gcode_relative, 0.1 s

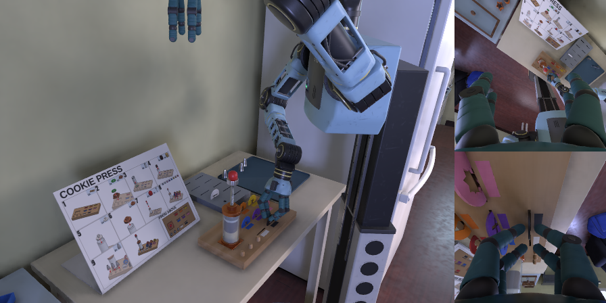R 204 -13 64, 24 33 -91, -81 59 0, 13, tips 19 -15 131, 19 14 131, -19 12 131, -19 -13 131. L 449 194 669, 0 0 -100, 0 -100 0, 112, tips 19 66 131, 19 -66 131, -19 -66 131, -19 66 131. Base. Camera 350 978 745, 1 -91 -41, -100 -2 2

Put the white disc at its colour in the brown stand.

T1 G91 G1 X0.0 Y0.0 Z0.0 A0.0 B0.0 C0.0 S18.2
T1 M100 (ring) 0.0 -1.3 0.9
